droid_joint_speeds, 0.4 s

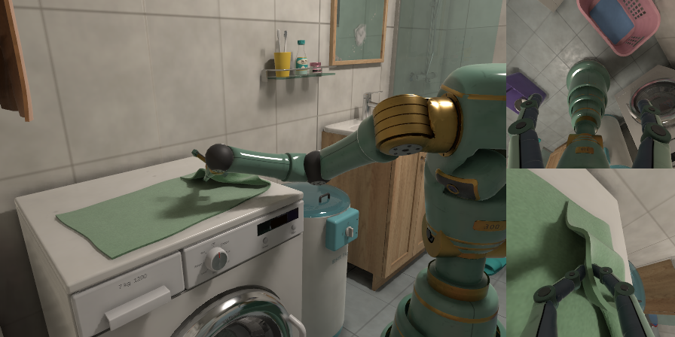R joints -47 23 89 93 -6 -98 118, -211 -591 901, -82 -31 -47, -57 47 67, 0, tips 0 -7 97, 0 2 98. L joints 100 18 -69 101 -82 111 -4, 358 -4 1022, 0 0 -100, 0 -100 0, 83, tips 0 50 96, 0 -49 97. Torso joints 310. Camera 711 -394 1204, -95 -8 -30, -7 100 -3

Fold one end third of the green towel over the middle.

[0.06, 0.29, -0.19, -0.27, -0.07, -0.07, 0.09, 1.00, 0.000, 0.000, 0.000, 0.000, 0.000, 0.000, -0.01, 0.00, -0.01, 0.01, -0.01, -0.01, 0.00, 0.00, 0.000, 0.000, 0.000, 0.000, 0.000, 0.000, 0.005]
